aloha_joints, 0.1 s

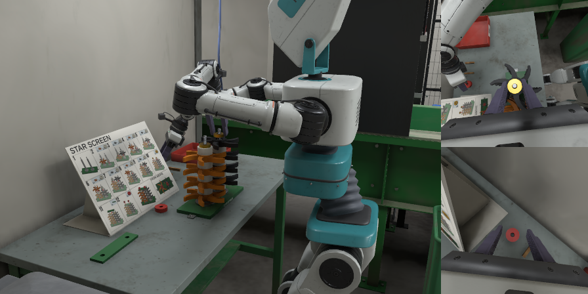R joints 90 22 -111 55 101 -43 2, 713 -143 63, 43 25 -87, 50 -87 0, 68. L joints 101 17 -84 96 105 -73 -10, 416 -86 251, 0 -42 -91, -100 0 0, 39. Torso joints 337. Base. Camera -137 1348 630, 34 -90 -27, -93 -36 1
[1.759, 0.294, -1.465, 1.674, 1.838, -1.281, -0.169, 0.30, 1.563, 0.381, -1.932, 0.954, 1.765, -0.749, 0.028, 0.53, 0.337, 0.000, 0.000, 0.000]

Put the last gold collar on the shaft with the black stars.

[1.744, 0.298, -1.477, 1.685, 1.822, -1.263, -0.166, 0.23, 1.563, 0.381, -1.932, 0.954, 1.764, -0.749, 0.028, 0.53, 0.337, 0.000, 0.000, 0.000]
